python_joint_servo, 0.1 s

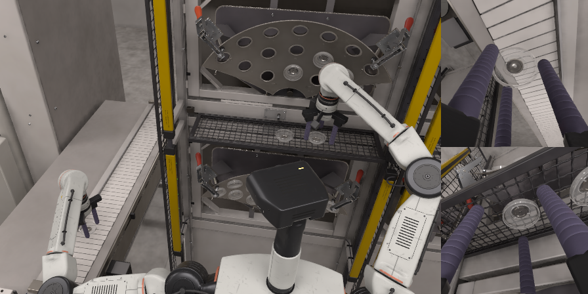R joints 140 22 70 69 -11 -124 63, 628 -103 487, 18 0 -98, -40 92 -7, 83. L joints 140 110 60 94 -56 -132 28, 394 723 104, 6 1 -100, 12 99 2, 64. Torso joints 765. Camera -524 74 1236, 80 12 -59, 16 -99 2
right.servo_j([2.452, 0.382, 1.214, 1.203, -0.191, -2.172, 1.105])
right.gripper.move(0.083)
left.servo_j([2.438, 1.913, 1.042, 1.643, -0.975, -2.301, 0.482])
left.gripper.move(0.064)
torso.move(0.765)

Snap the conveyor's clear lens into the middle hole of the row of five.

right.servo_j([2.527, 0.501, 1.208, 1.393, -0.170, -2.164, 1.173])
right.gripper.move(0.084)
left.servo_j([2.421, 1.937, 1.127, 1.773, -0.909, -2.333, 0.601])
left.gripper.move(0.047)
